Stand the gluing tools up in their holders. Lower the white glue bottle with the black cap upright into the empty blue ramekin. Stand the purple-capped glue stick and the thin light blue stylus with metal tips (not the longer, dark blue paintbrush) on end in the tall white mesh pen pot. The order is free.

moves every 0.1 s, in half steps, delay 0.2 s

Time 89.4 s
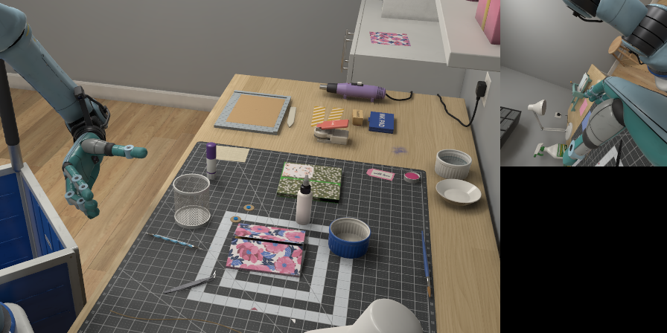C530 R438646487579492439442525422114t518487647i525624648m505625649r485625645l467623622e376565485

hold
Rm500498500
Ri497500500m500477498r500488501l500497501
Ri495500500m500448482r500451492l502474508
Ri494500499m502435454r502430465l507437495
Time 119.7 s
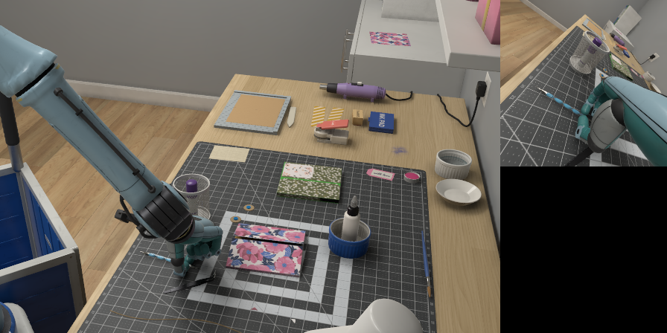C530 R470704489500600500538500592000t521544628i523565630m508552582r488548573l475547566e389567460

R499502502
Rm500501497r500501498l500501498
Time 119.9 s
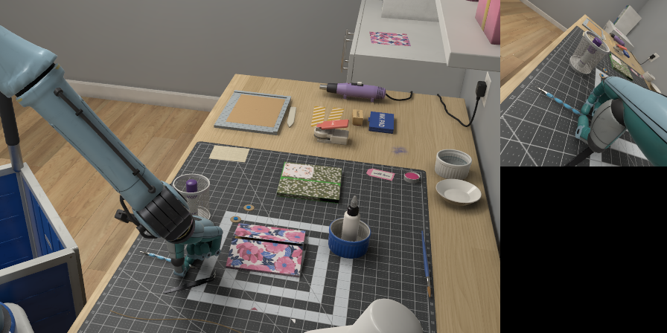C530 R470704489500600500538500592000t521544628i523565630m508552581r488548572l475547565e389567459

hold
Rr499501498
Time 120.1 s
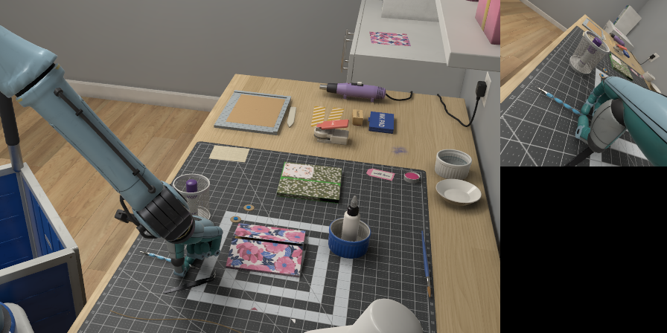C530 R470704489500600500538500592000t521544628i523565630m508552578r489548570l474548563e389567460

hold
R498502499
hold
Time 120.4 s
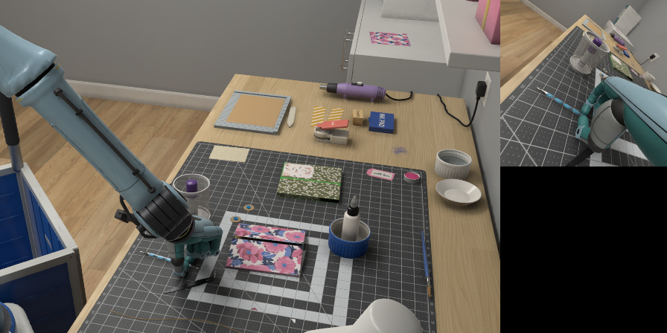C530 R470704489500600500538500592000t521544628i523565630m508553576r488549568l474549562e389567460

R500496500
R500490500
R499480502501500496500
R497472500500502490500
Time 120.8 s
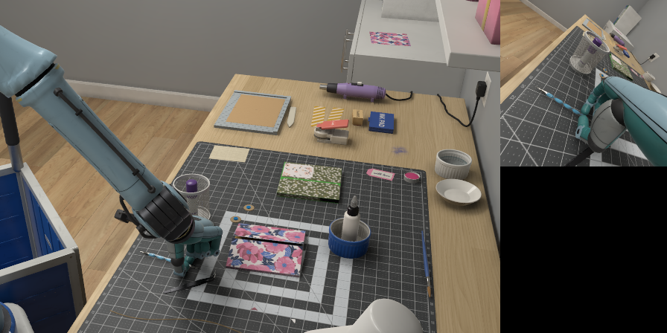C530 R470704489500600500538500592000t521544628i522565630m508553576r488549568l474549562e389566460

R494458501498502480500
R494444501494504472500
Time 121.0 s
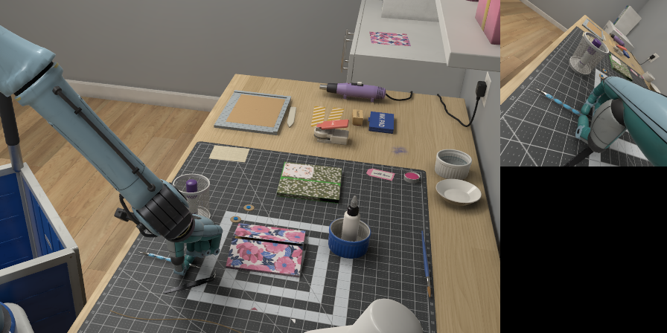C530 R470703489501600500538500592000t521544628i522565630m508553576r488549568l474549562e388566460

R493428502491508464500
R492416506487510459500
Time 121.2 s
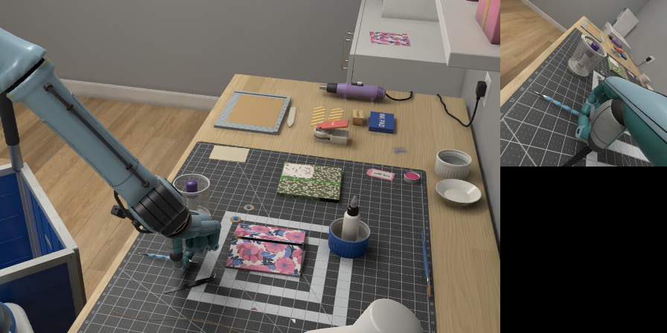C530 R470700489505600500539498592000t521545628i522565630m508553576r488549568l474549562e384565460

R491410511485512455500
R493412518484512453500
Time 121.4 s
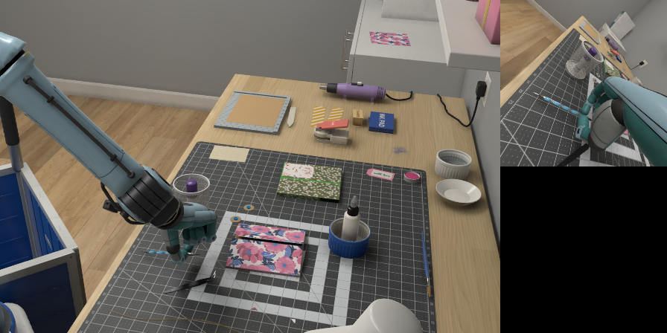C530 R470693490517599497541496591000t521545628i522565630m508553576r488549568l474549562e369564460

R494416523483514455500
R498422532484514456500
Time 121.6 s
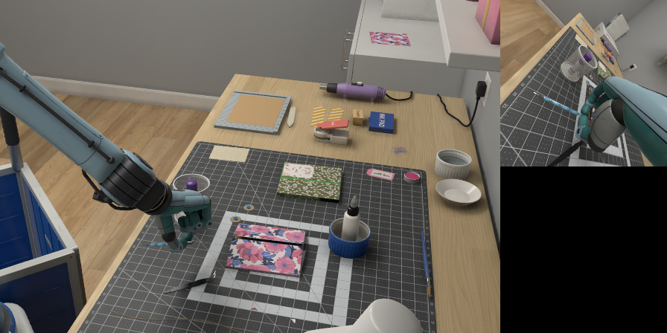C530 R470686490529595492543495590000t521545628i522565630m508553576r488549568l474549562e357564459

R498430537483514458500
R499436543483516461500
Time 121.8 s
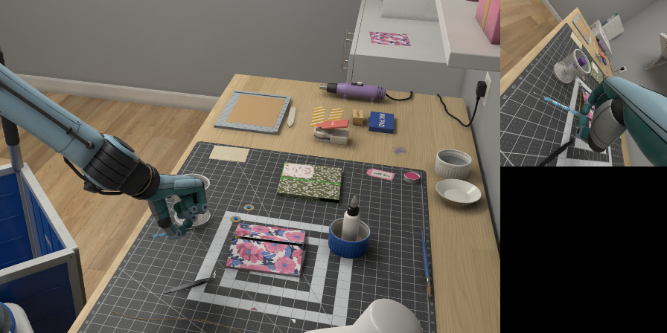C530 R471680491537592487545494589000t521545628i522565630m508553576r488549568l474549562e352564458

R499442546482516462500
R501444550483516463500
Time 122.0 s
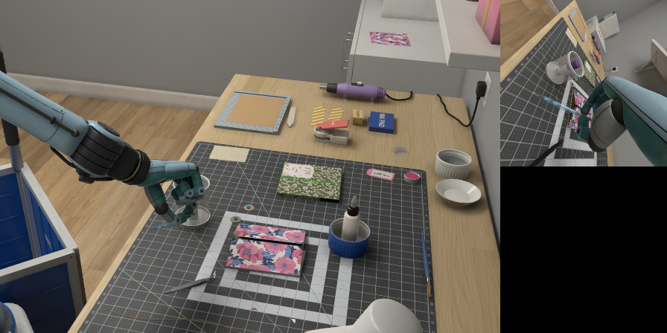C530 R471673495549585480549493587000t521545628i522565630m508553576r488549568l474549562e341567453

R501448552482514465500e490548448
R503450554481514466500e513536459
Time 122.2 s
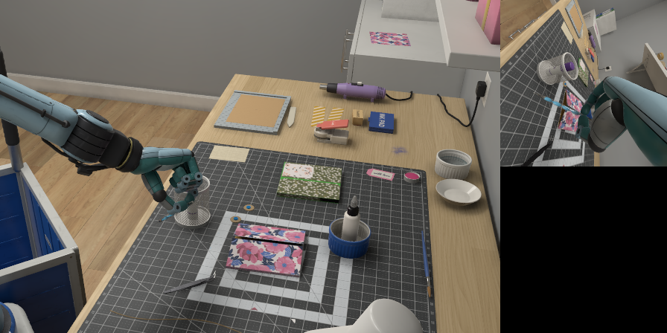C530 R472669497555580475551492586000t521545628i522565630m508553576r488549568l474549562e339569451

R503452557480514468500e533522472
R505454558478514470500e549508491
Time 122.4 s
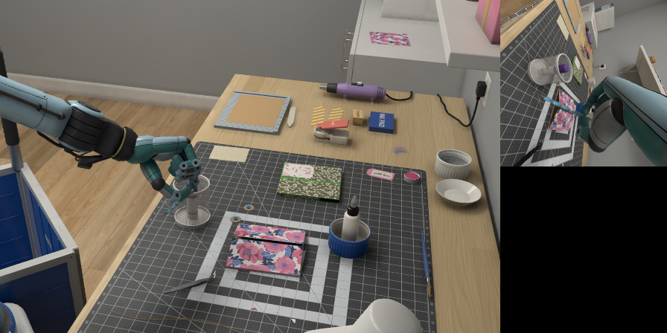C530 R472664502562571467555491583000t521545628i522565630m508553576r488549568l474549562e338574445

R505454558479514472500e557500505
R506456556476514475500i501495497r500501500
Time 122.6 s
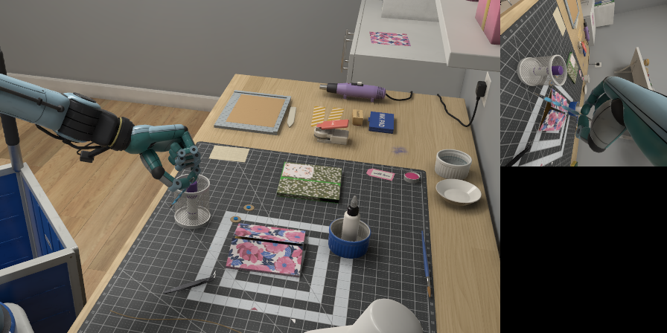C530 R473660506566563460557491581000t521545628i522565630m508553576r488549568l474549562e342575444

R507456555475512477500
R507458552474512479500
